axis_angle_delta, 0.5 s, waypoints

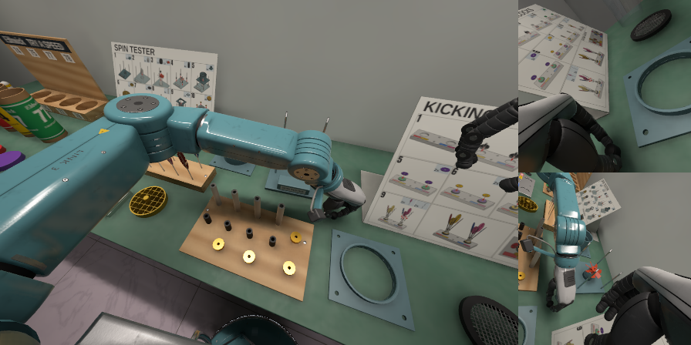R 419 -245 258, 0 0 -100, 76 65 0, 30, tips 15 25 124, 21 69 125, 4 70 125. L 457 -130 24, 0 0 -100, -29 96 -1, 5, tips 15 -33 124, 16 -61 126, 7 -44 67. Base. Head 12 49. Camera 214 16 423, 64 13 -76, 21 -98 0

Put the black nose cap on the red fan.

right position: 0.0 0.0 0.0; gripper: 3.0; thumb: 0.0 0.0 0.0; index: 0.0 -0.1 0.0; middle: 0.0 0.0 0.0
left position: 1.5 0.9 15.4; rotation: -0.04 -0.02 1.00 0.9; gripper: 0.0; thumb: 0.2 -0.6 -0.1; index: 0.1 0.5 -0.1; middle: 0.0 0.0 0.0
base: 0.0 0.0 0.0
